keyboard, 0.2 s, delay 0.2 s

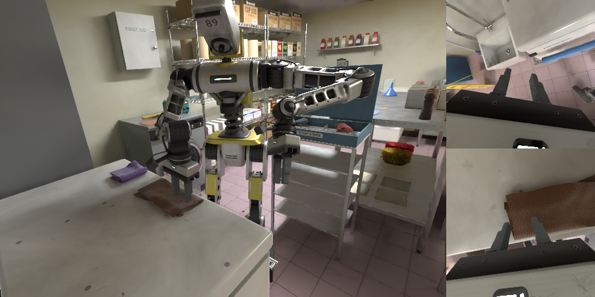R -152 366 603, -8 100 5, -77 -10 63, 44. L 145 312 564, -15 87 -47, -24 43 87, 40. Base. Camera 1266, -2 34 94, 100 6 0

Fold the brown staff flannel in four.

R> e1
